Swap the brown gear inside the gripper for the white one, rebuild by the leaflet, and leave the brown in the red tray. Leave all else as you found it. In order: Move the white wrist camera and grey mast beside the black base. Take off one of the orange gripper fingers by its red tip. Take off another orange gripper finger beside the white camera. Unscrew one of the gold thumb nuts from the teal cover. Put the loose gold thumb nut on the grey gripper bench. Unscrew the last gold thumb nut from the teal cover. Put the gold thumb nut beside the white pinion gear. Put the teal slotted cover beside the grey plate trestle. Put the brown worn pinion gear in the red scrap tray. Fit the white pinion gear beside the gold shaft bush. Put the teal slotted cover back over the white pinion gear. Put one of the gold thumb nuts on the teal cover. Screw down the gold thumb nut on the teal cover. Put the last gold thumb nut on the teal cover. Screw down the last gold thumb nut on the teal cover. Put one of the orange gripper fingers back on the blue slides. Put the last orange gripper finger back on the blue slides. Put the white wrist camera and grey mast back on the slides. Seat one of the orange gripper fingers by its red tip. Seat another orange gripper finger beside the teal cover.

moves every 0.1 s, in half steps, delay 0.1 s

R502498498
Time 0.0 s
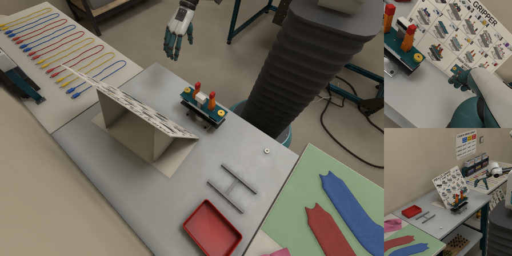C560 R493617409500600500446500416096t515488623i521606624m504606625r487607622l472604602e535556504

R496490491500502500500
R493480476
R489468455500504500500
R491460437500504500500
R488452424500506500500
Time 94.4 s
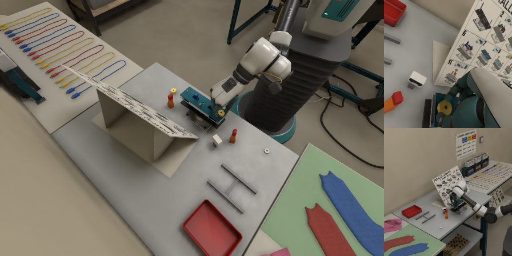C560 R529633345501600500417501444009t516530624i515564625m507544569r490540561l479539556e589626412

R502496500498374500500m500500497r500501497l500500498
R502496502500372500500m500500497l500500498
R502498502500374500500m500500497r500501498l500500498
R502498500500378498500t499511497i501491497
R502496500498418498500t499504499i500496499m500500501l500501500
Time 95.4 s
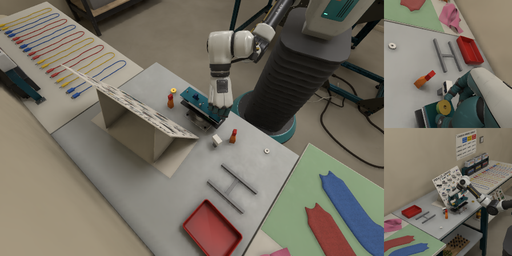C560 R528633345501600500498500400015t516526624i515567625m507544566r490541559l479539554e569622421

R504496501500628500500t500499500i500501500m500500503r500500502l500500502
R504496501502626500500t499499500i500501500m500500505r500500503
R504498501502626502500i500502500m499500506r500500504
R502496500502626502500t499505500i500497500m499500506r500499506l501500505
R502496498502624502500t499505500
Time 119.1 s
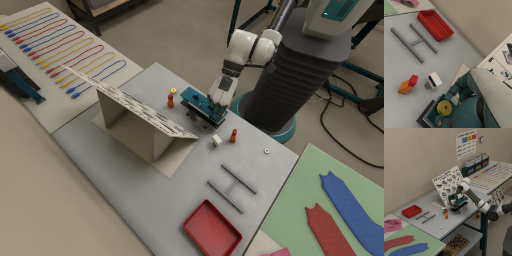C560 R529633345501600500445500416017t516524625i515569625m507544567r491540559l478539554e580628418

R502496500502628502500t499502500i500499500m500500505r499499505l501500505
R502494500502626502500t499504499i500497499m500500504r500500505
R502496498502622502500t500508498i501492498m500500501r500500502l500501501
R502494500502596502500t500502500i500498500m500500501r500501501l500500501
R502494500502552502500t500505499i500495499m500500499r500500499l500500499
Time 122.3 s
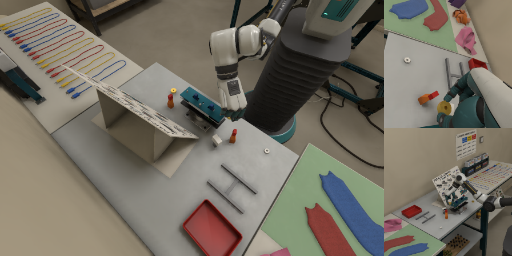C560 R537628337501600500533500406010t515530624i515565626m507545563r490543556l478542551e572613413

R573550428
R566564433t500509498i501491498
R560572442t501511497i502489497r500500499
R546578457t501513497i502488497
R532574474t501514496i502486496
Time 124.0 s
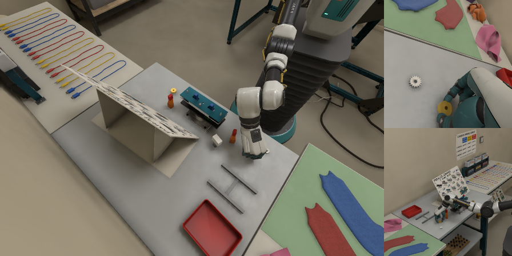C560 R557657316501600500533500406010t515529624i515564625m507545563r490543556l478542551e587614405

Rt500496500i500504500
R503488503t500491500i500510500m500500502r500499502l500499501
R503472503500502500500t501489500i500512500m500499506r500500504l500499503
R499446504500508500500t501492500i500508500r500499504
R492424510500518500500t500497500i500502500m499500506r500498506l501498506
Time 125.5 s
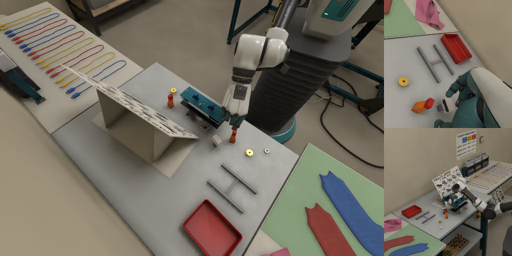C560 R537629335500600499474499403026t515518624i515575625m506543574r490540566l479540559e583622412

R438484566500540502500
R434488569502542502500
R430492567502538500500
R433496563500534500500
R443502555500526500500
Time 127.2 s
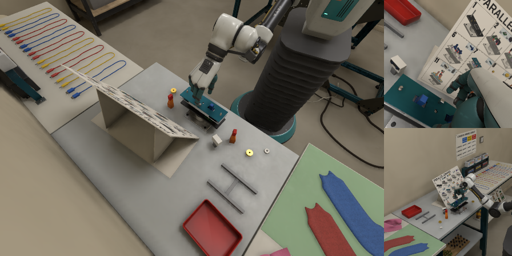C560 R513628358500600499435499424046t515507626i517590627m505546596r490540566l479540559e569628426

Rm501542509
R502496500m501518500
hold
Rt500508501i500496501m500495499
R502506500500498502500t500515501i500488501m500488500
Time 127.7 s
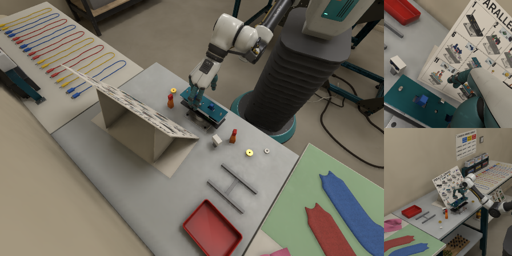C560 R513628358500600499434499425096t515488623i523606624m506605625r490540566l479540559e569627425

R502518500t500514501i500487501m500488500
R502528502502500502500t500505500i500490500m500494500
R502530502t500502500i500496500m500495500
R503528503500500502500t500505500i500499500m500498500
R503522503t500513500i500497500m500495500r500500498l500500498
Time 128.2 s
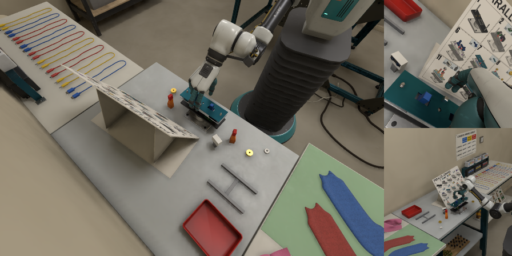C560 R513633358499600500435499424075t515502624i523591626m506593625r490540566l479540559e571630427

R503510503t500509500i500492500m500491500r500500501l500499500
R504502501t500511500i500489500m500488500r500500501
Rt500499500i500489500m500488500r500500501
Rt500503500i500501500m500500499
Rt501514498i500497499m500497499r500500497l500501498
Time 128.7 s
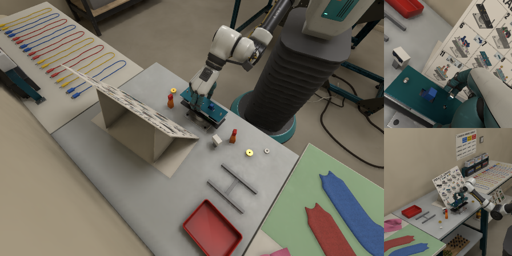C560 R513637358499600499435498424053t515513625i523581626m506581625r490540566l479539559e571632429

Rt502526496i499491499m500491498l501500497
R502496500500498500500t502527495i499488499m500488498r500500497
Ri499486498m500486497r500500497l501501498
R502496500t502527494r500500497l500500498
R502496500r500500497l500500498
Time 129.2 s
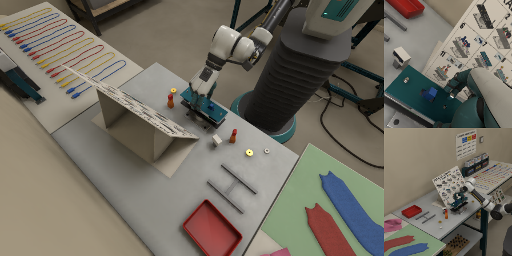C560 R513637358499600499436498424051t515515624i523581625m506581625r490540563l479539556e571632429

Rr500500497l500500498
R502494500
R502486500t501528494i499488499r500501497l500501498
R502478498
R504472499
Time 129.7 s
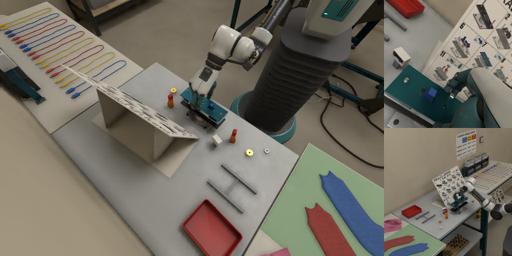C560 R513636358499600499436499424052t516514625i523581625m507581625r490540559l479540553e571632429

R504470499r500501498l500501499
R504470499
R504470499
R504470499i500486499r499502499l500501499
R502472500500498500500t499485503i501503501m500505503r500499507l500498506
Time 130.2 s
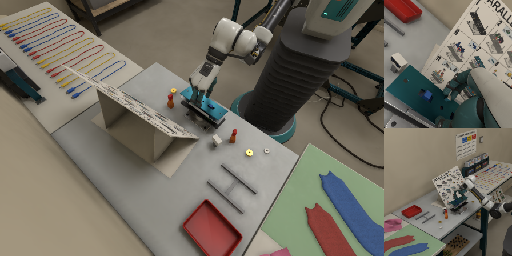C560 R513630358499600499435498424024t516533621i522572625m506571623r490542556l478541551e570629426

R502466502500494500500m500508503
R502504502500500500500
hold
Rr500500502l501500502
hold
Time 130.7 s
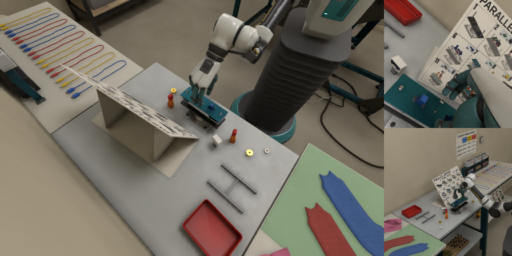C560 R513630358499600499436499423042t515519624i523575626m506576625r490541563l478539557e570628426

R504496501r500500502
Rt500489500i500511500m500511500r500500502l500500501
Rt500485500i500515500m500514500
hold
Rm500506500
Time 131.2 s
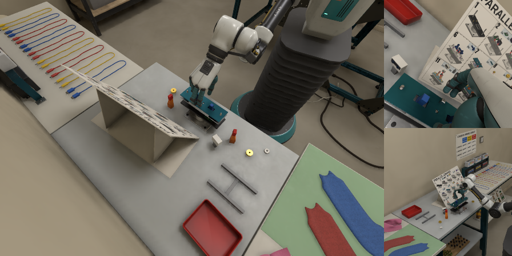C560 R513629358499600499436498423059t515510625i524584626m506584625r490541566l479539559e570628426

hold
hold
R504500501500502500500
R504510501500504500500
R506520501
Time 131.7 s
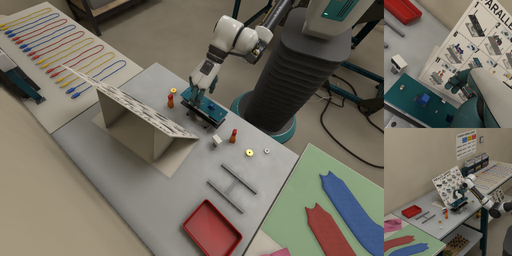C560 R513630358499600499435499424072t515503624i523590626m506590625r490541566l479539560e570628426

R503524503
R503522503
R502520502
R502514500t500512500i500489500m500488500
hold
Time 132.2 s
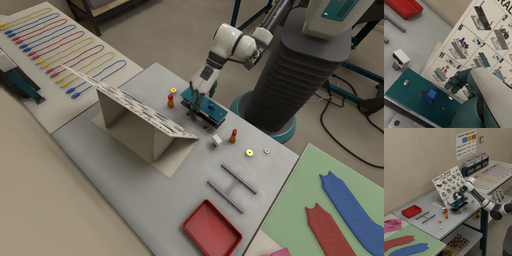C560 R513636358499600499434499424072t515503624i523590626m506590625r490541566l479539560e571631428

R502498500t500511500i500490500m500488500
Rt500498500i500500499m500501500
Rt501508499i500497499m500496499r500500499l500500499
Rt501519498i499492499m500491498r500500497l500500497
R502496500t502527496i499487499m500486497l501500497
Rt502524496r500500497
Rt502526495i499485499m499485497r499500497l501501497
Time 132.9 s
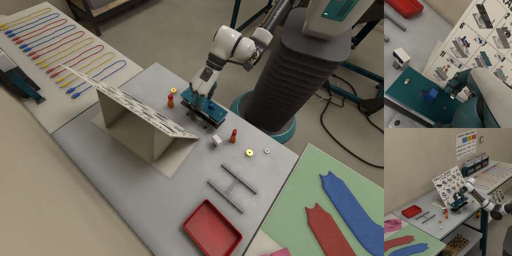C560 R513637358499600499434499424052t515514624i523580625m507580625r491541564l479539557e572632428

Rt502525495i499485498m499485497
Rr500500497
Rt501526494m500486496r500501497l500500498
Rl500500498
R504494501
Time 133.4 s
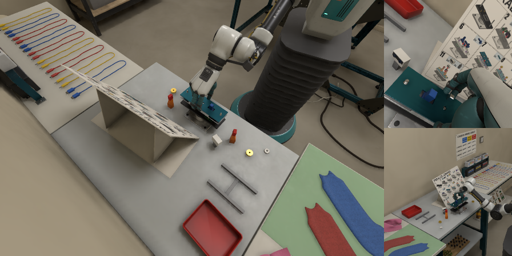C560 R513636358499600499434499424048t515515625i523578626m506578625r490541560l479540554e572632428

R502492500t502527494i499486497m499487497r500501498l500501498
R502498500500500500500t502523495i499490498m500488497r500501498
Rt502516497i500493499m500491498r500501498
Rm500491498r500501498l500501499
hold
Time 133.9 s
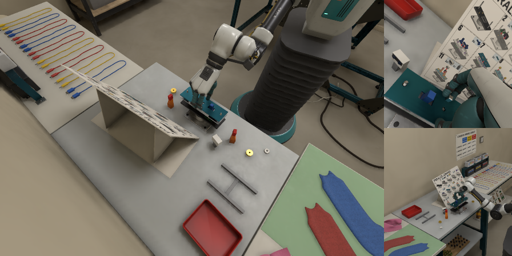C560 R513635358499600499434498425038t515520624i523572625m506574625r490543556l479541551e571631428

hold
hold
Rl499500500
R502500500t501511498i500497500m500495499r500499502l500499501
R502500500500498498500t501498500i500507500m500505500r500497503l501498505
Rt500487500i500515500m500514500r500498508l501498505
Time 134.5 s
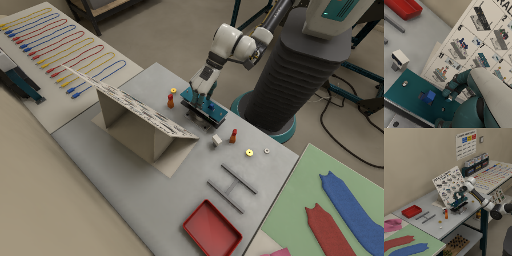C560 R513635358499600499434498425039t515520624i524573625m506574625r490542556l478541551e571631428

Rt500484500i500517500m500516500r500497506l500499507
Rt500482500i500514500r500500503
R503504503t500487500i500505500m500504500r500500502l500500504
R503504505502500500500t500497500i500501500r500501503
R503506505t500502500i500498500r500500502
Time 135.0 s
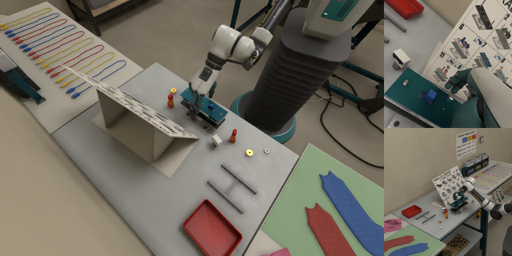C560 R513636358500600499435499424075t515500624i524591625m506590625r490540563l478539559e571631428

R504504501r500500502
hold
hold
hold
R502492502t500502500i500499500
Rt500508500i500496500m500497500r500500499l500500499
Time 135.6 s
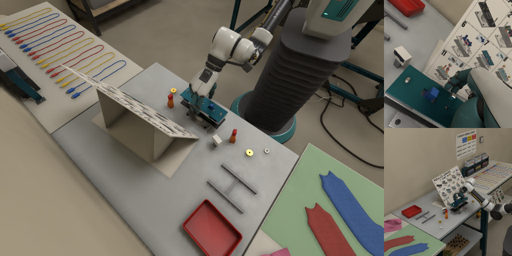C560 R513638358500600500435500424071t515503624i524589625m506589625r490540566l479539560e572632428

R503492503t500506500i500495500m500495500r499500500l501500500
R504494501t500512500i500488500m500488500r500500501
Rt500505500i500494500m500489500r500500501
Rt500504500i500499500m500495500
Rt500506500i500498500m500499500r500500499l500500499
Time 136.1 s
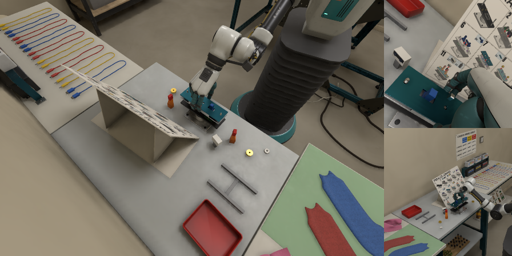C560 R513637358500600500435500424053t515512624i524581625m506580626r490540566l479539560e571632428

Rt501516498i499493499m500495498r500500497l500500497
Rt502525496i499488499m499490497
Ri499488499m499489498r500500497
Rt502525495i499486498m500487497r500500497l500500498
Rr500500497l501500498
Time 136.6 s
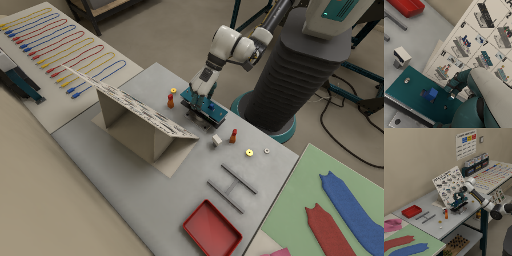C560 R513637358500600500435500424052t515514624i523581625m506581625r490540563l479539557e571631428

Rr500500497l501501498
Rr500500497l500501498
hold
R504498501r500501497l500500498
hold
Rl500501498
hold
Rr499501499
hold
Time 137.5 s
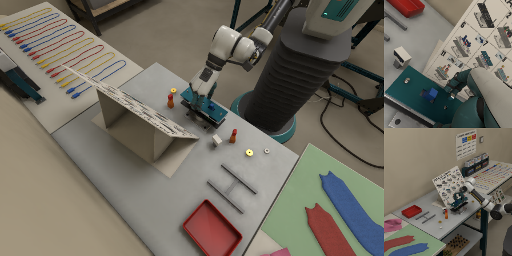C560 R513637358500600500435500424052t515514624i523581625m507581625r490541557l478541552e571632428

hold
R502496500r500502499l500501499
R502494500
R502492500
R502492502
R502492502
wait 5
R504494501
hold
hold
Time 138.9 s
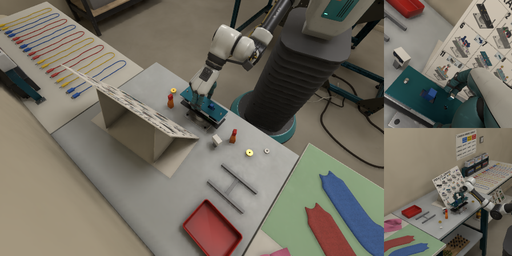C560 R513636358500600500435500424052t515513624i523581625m507581625r490543556l478542551e571631428

R502486500
R502478500
R502474500
R504474501
R502472500
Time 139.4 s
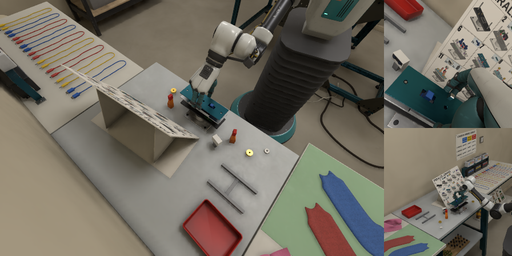C560 R513633358500600500435500424052t515513624i523581625m507581625r490543556l478542551e571630427

R502472500
R502472500
R502470500500498500500
R502464500500494500500
R502462500500486500500
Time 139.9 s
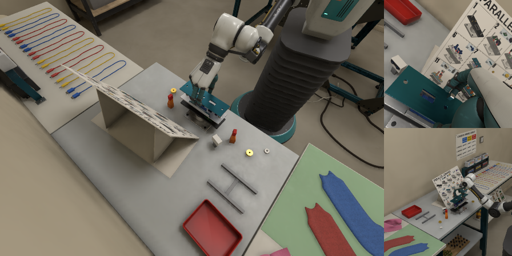C560 R513627358500600500435500424052t515513624i523581625m507581625r490543556l478542551e570627425

R504454501500476500500
R504448501500468500500
R504446501498464500500
R504448499498462500500
R504450499500460500500
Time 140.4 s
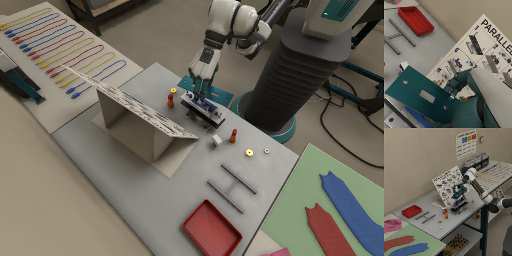C560 R513617358500600500454500411052t515513624i523581625m507581625r490543556l478542551e564621424

R506450499500460500500
R509450498500464500500
R513452497500468500500
R513460495500476500500
R511470494498482500500
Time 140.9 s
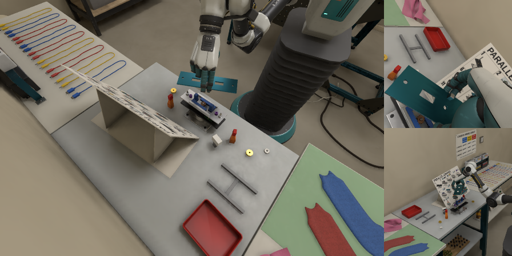C560 R515606357500600500483500401052t515513624i523581625m507581625r490543556l478542551e559611423

R507482495
hold
hold
Rt502526495i500487499m499488498
hold
hold
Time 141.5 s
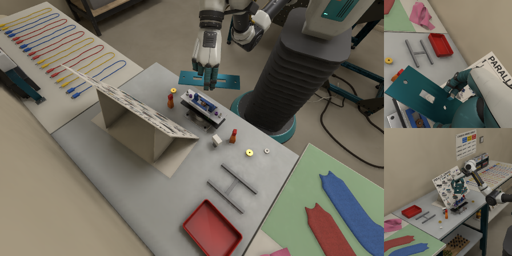C560 R515604356500600499489499401052t515514624i524581625m507581625r490543556l478542551e558608422

hold
B504502498
B511507493
B519512488
B526516483
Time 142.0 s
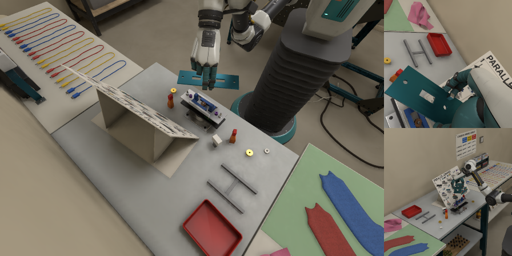C560 R514604356500600499487499401052t515514624i524581626m507581625r490543556l478542551e558608420

B533520479
B539524475
B543526472
B545527471
B547528470
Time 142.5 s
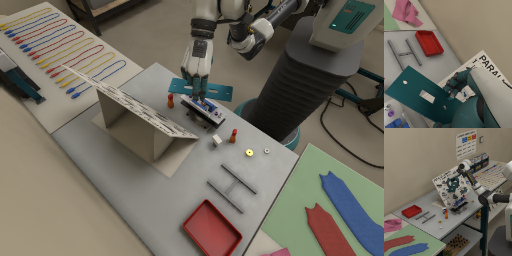C560 R507604345500600499479499402052t515514624i524581626m507581625r490543556l478542551e557608408

B548529469
B546528470
B543526472
B539523475
B534520479
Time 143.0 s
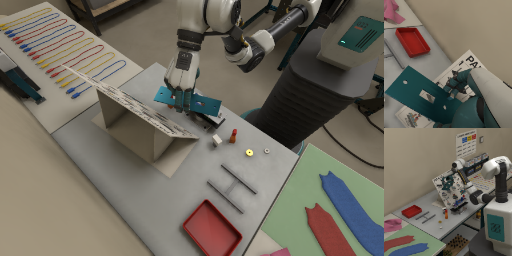C560 R497604334500600499469499405052t515514624i524581626m507581625r490543556l478542551e553608392

B528517482
B520513487
B512508492
hold
hold
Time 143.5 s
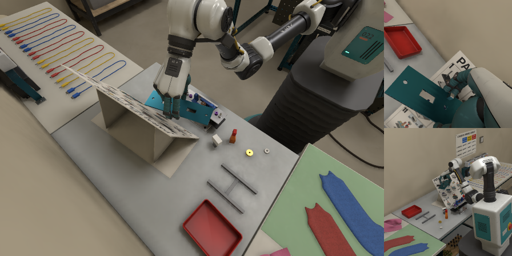C560 R492604329500600499464499407052t515514624i524581626m507581625r490543556l478542551e550608383

hold
hold
hold
R510484492
R519470486t503526495i498486498m499487497
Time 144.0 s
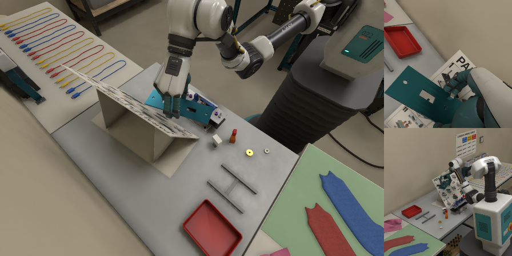C560 R492604330500600499464499407052t515514624i524581626m507581625r490543556l478542551e550608383

R542462468500498500500
R561466448500494500500
R577480431500490500500
R583494420500486502500
R588510417500482500500
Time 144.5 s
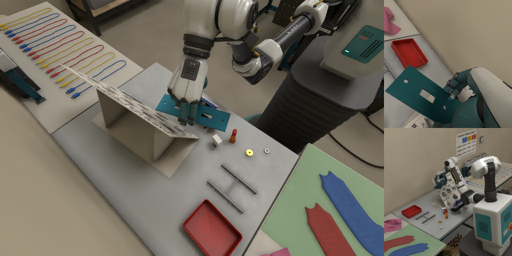C560 R504598319500600499468499405052t516513624i523581625m506581625r490543556l478542551e555606374

R590520417500476500500
R587532421500470500500
R584544424500464500500
R574556432500460500500
R562560440500458500500
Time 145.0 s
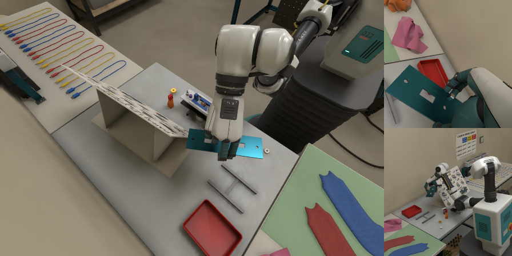C560 R524606300500600500491500400052t516513624i523581625m506581625r490543556l478542551e569609361

R550562452500458500500t500526495
R541558462500458502500
R535560471500458502500
R530562476498458500500
R525564481500458500500
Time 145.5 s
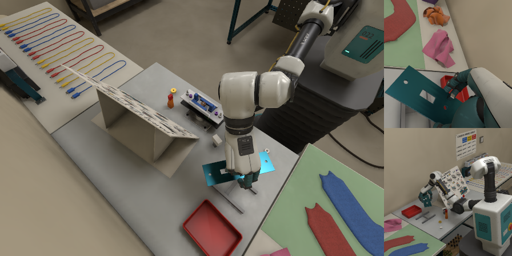C560 R535622289500600500526500404052t515513624i523581625m506581625r490543556l478542551e575612358

R519562486500458500500
R519562490500458502500
R516564493498458500500
R513566495500460500500
R511564496500462500500
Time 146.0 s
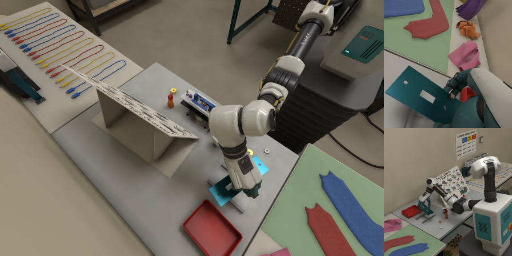C560 R539638286500600500558500419052t515513624i523581625m506581625r490543556l478542551e575612358

R507554495500470502500
R505544497500476502500
R502522498
hold
R504496501498500500500
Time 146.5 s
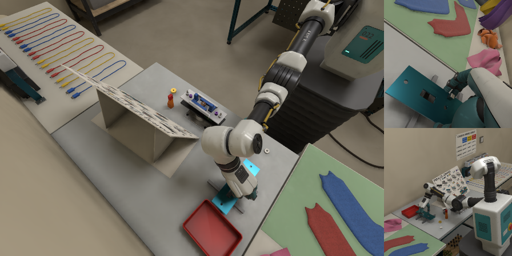C560 R539650285499600500573500432052t515513624i523581625m506581625r490543556l478542551e573606356

hold
hold
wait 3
R503496503
hold
hold
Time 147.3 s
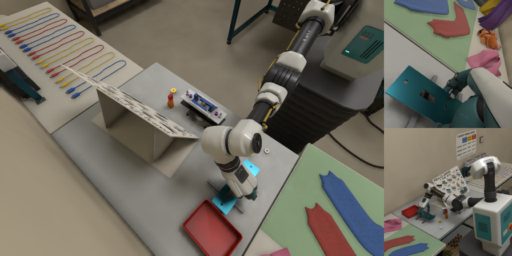C560 R539650285500600499573500432052t515513624i523581625m506581625r490543556l478542551e573606357

hold
R504502509
R505508515
R506516518502498500500
R505518513
R504520509
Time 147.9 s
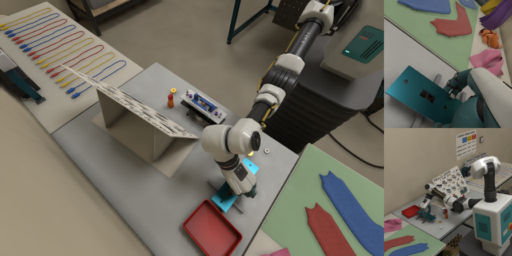C560 R540652287500600499574500432052t515513624i523581625m506581625r490543556l478542551e574610358

R503518505
R503508503
hold
hold
hold
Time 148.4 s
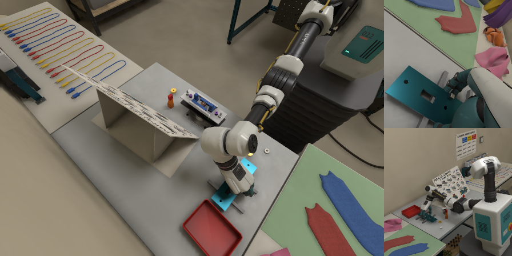C560 R540656288500600500574500433052t515513624i523581625m506581625r490543556l478542551e574612359

R502498500
Rt500520497i499490499m500491498
Rt500507500i500497500m500497500
R502498500t500499500i500501500m500501500
Rt500497500i500503500m500503500
Rt500496500i500505500m500505500
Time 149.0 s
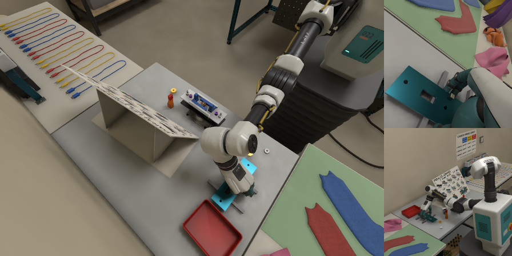C560 R540656288500600500574500433055t515512625i524581626m506581626r490543556l478542551e574611359

Rt500489500i500511500m500511500r500498504l501498503
R504492501t500492500i500507500m500507500r500499503l501497504
R503478503t500495500r500498507l500498504
R505460505498500502500i500499500r500500504
R501442513492498507500t500501500m500499500r500500504l500500502
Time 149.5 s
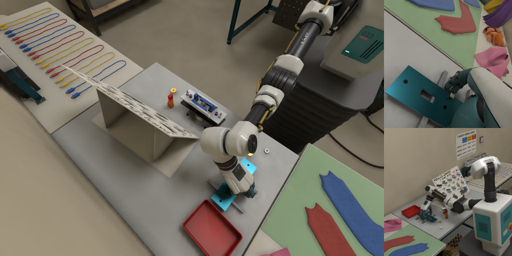C560 R540655288500600500574500433073t515502625i524591626m506591626r490541560l478540554e574611359

R499434524487498512500r500500502
R490430545482498517500r500500502l500500502
R481432566479500520500r500500502l500500502
R475436585477500522500r500500502
R473444594475500521500r500499501l501500502
